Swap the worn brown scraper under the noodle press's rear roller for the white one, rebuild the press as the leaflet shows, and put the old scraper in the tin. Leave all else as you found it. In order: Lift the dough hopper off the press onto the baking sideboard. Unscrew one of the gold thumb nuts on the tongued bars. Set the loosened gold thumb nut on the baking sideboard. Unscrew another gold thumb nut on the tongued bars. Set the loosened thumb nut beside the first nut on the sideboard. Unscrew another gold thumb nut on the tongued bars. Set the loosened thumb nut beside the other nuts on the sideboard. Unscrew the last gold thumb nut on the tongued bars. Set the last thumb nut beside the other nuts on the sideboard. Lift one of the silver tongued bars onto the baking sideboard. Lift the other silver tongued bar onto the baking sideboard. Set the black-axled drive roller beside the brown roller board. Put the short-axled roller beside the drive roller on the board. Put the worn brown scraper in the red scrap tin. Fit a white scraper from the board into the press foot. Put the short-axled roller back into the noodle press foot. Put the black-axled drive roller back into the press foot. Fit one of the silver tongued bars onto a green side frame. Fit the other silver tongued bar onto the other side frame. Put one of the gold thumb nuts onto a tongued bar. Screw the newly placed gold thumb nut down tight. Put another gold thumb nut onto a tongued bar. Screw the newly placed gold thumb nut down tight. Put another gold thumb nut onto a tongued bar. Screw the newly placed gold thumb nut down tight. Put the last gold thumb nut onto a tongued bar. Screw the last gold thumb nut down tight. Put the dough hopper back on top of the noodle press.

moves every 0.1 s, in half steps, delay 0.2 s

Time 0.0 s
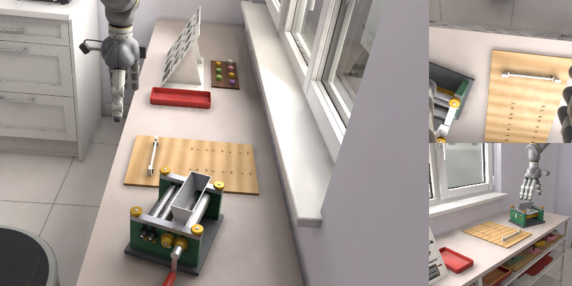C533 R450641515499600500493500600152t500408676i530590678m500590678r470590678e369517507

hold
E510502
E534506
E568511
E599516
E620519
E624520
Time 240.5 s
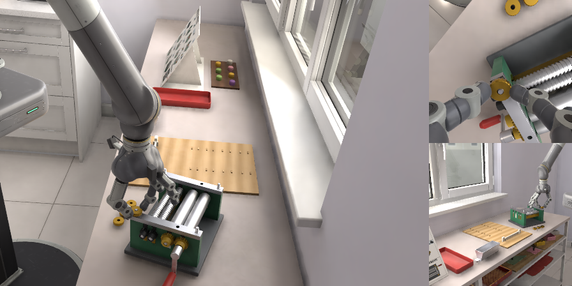C533 R471676445500600500549500587021t500477675i530595677m500521677r470594677e413528450

R501500502500398500500
R500500500501400502500
R501500502501398502500
R499500502500398500500
R498500501502400499500
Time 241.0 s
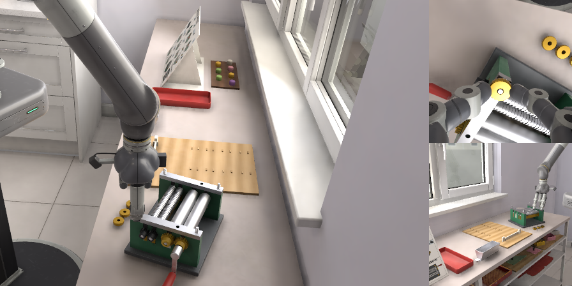C533 R472676444499600499463501593021t500477675i530595677m500521677r470594677e410530441

R500500500502406499500
R500500500500442500500
hold
R501500502500498500500
hold
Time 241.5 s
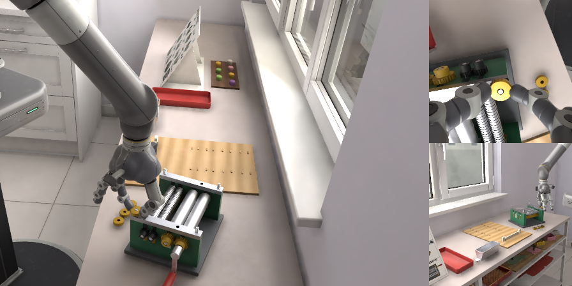C533 R472676444500600499414501551021t500477675i530595677m500521677r470594677e407532435

hold
R498500501t500514495m500479492
R498502501t500505499m500492498
Rt500499500m500501500
R498502501501508502500t500498500m500502500
R498502501501546502500t500497500m500503500
R500502500500588500500t500496500m500504500
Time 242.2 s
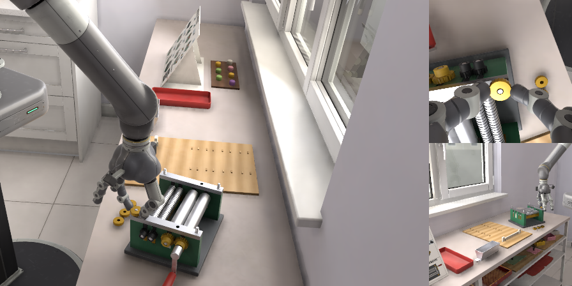C533 R472676444500600499418500557026t500474676i530595677m500523678r470594677e407532435

R499500498500606500500t500495500i500514492m500505500r500515492
R499500498500608500500i500522487r500522487
R499500498500606500500i500523486r500523486
R500500500500606500500t500499500i500516489r500516489
R500498500500606500500i500509492r500510492
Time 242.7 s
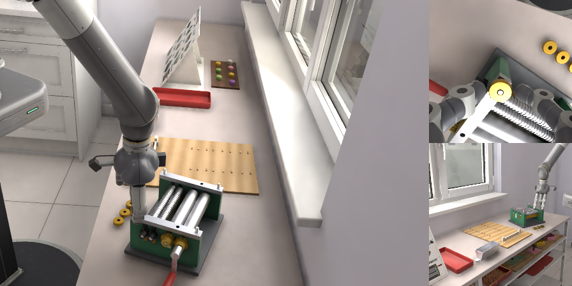C533 R471677444499600500505500600037t500469676i530617664m500529678r470617664e410529443

R500498500500606500500i500505495
R498500501500606500500i500503497r500503497
R500500500500606500500i500503497r500503497
R500500500500606500500i500503497r500504496
R500500500500606500500i500503497
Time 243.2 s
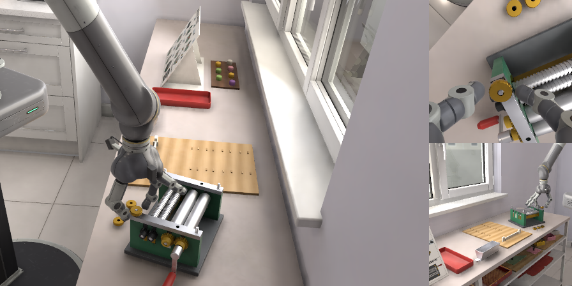C533 R471677445500600501584500555037t500469676i530620662m500529678r470621660e414527453

R500500500500606500500i500503497
R500500500500606500500i500503497
R498500501500606500500i500503497
R498500501500606500500
R500498500500606500500i500505496
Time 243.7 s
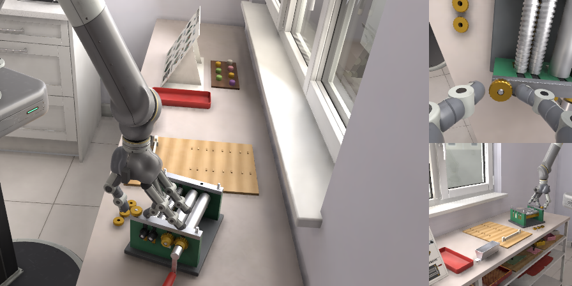C533 R471677445501600501585500447037t500469676i530616665m500529678r470621660e417526462

R501500502500606500500i500506495
R501500502500606500500
R500500500500606500500i500505496
R500500500500606500500i500505496
R500500500500606500500i500505496
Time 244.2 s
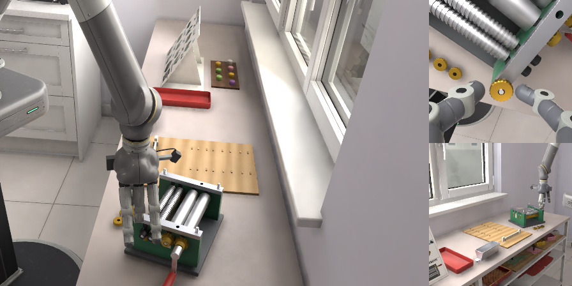C533 R472677445501600500497500400037t500469676i530619662m500529678r470621660e420527472

R500500500500606500500i500504496
R500500500500606500500
R500500500498606501500i500503497
R500500500498606501500i500505496
R500500500500606500500
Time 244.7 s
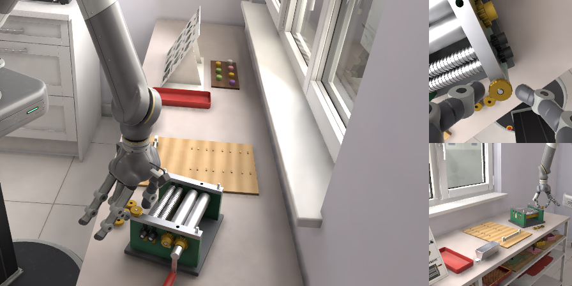C533 R472677445501600500418500443037t500469676i530621661m500529678r470621660e424529483

R499500498500604500500i500503497
R500502500500604500500
R501502502500606500500e516520543
R500500500500606500500
R498500499500598500500
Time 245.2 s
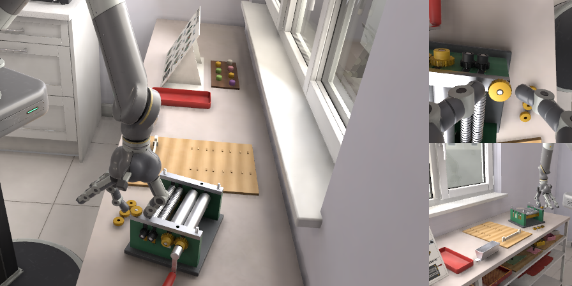C533 R472677444500600500409500542037t500469676i530625657m500529678r470621660e428534495

R500500500500560500500
R500500500500520500500
R499500498
hold
Rt500505500m500496500r500503497
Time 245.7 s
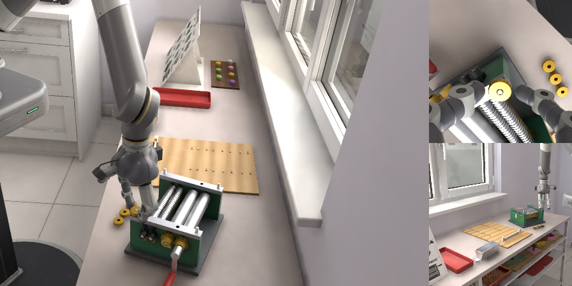C533 R471677444500600500439500579037t500469676i530625657m500529678r470621660e430537501

hold
Rt500505500m500496500
Rt500505500m500496500r500504496
Rt500501500m500496500
Rm500495500
Rt500504499i500499501m500496499r500504496
